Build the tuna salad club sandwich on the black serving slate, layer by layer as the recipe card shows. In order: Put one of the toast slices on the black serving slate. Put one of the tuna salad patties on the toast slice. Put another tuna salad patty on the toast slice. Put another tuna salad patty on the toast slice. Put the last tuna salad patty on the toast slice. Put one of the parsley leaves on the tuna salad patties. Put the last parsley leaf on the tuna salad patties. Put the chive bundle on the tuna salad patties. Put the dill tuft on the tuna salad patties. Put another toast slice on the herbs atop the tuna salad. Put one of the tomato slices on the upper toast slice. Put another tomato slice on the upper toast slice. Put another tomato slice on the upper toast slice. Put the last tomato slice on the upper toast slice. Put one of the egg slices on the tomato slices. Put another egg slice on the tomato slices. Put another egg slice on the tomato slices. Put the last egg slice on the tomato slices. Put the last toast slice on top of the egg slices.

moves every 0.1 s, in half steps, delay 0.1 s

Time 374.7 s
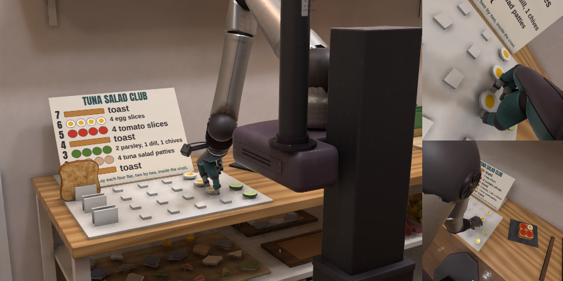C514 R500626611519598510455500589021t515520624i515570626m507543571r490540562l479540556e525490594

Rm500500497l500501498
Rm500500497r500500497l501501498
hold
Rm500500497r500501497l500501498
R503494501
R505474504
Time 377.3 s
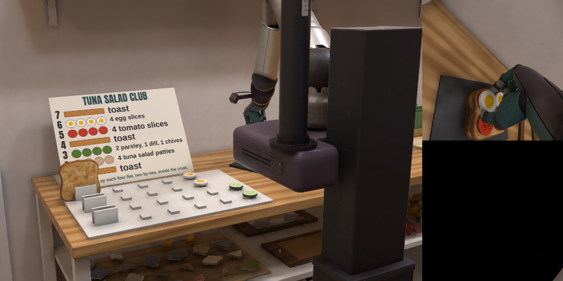C514 R540605686520598507465501594022t516520625i515570625m507545563r490543556l478542551e546488599

R510506517
R502500503502500499500
hold
hold
hold
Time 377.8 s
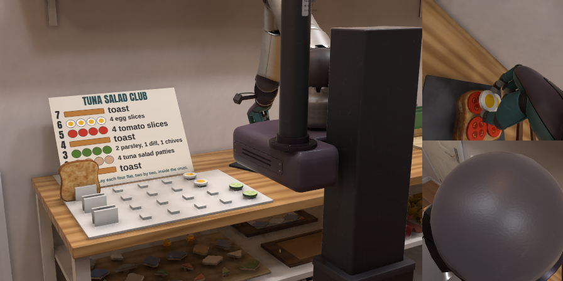C514 R542607691519598507466500594022t516521625i515571626m507545563r490543556l478542551e547491602

hold
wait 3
R501512497
R501524497
R501534497
R501532497
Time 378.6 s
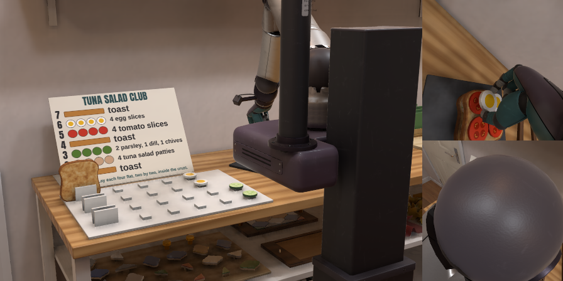C514 R542609691520598507466500594022t516521625i515571626m507545563r490543556l478542551e547492602

R501520497
hold
R501502497
hold
hold
R502498499500502500500t500506499i501494499
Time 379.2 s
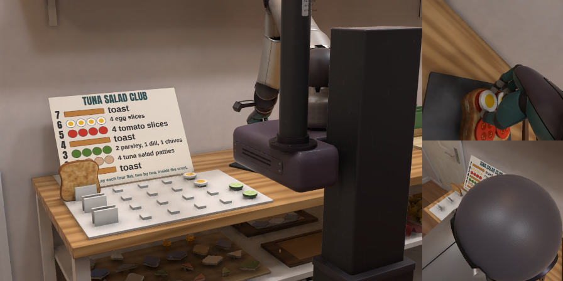C514 R542613691520598507466500594022t516521625i515571626m507545563r490543556l478542551e548495604

R502496499t499500500i500499500
Rt500498500i500502500
R501496497t500496500i500504500
Rt500495500i500507500m500499503r500499502l500499501
Rt500497500i500505500m500499506r500500504l501497503
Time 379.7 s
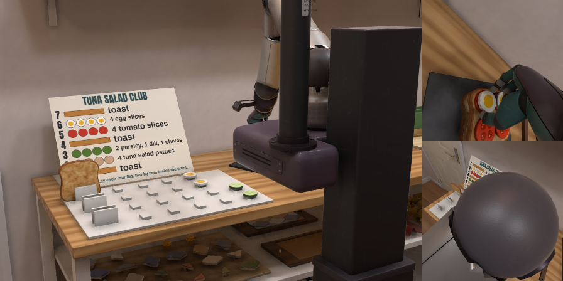C514 R542613691520598507467500594027t515518625i515574626m507545563r490543556l478542551e547495604

Rm500500506r500499503l500499503
Rm500500506r500497504l500499505
R499484498t500495500i500505500m500500505r500498504l500499504
R498462497m499499504r500498504l501499504
R484448482501500502500r500500502
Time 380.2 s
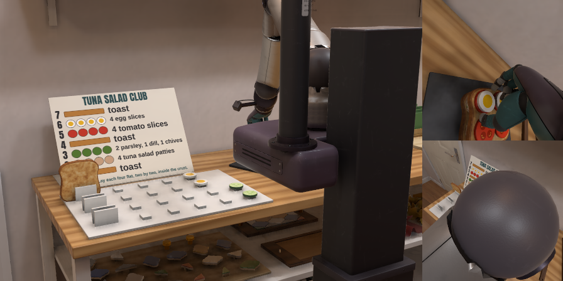C514 R542611691520598507467500594036t515512625i515582626m506544573r490540563l478539558e547494603

R460452454499502505500r500500502
R437468426498502508500m500500501l500500501
R422488407496504509500r500500502
R416502396496504509500
R417512391496504509500
